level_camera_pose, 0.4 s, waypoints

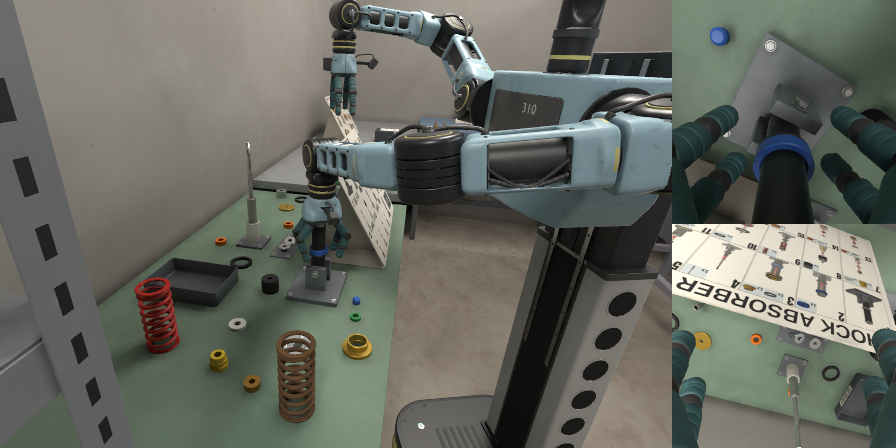R 20 120 1061, 0 100 0, 12 0 -99, 112, tips 19 -66 131, 19 66 131, -19 66 131, -19 -66 131. L -22 399 754, 0 100 0, -95 0 -30, 59, tips 19 38 131, 19 -38 131, -19 -35 131, -19 35 131. Base. Camera 511, 1 40 92, 100 -3 0
R505530515500600500512500401112t500500500i500500500m500500500r500500500 L495600438500600500405500470059t500500500i500500500m500500500r500500500 B500500500

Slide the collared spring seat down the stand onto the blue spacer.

L495600436500600500405500470060m500497500r500503500
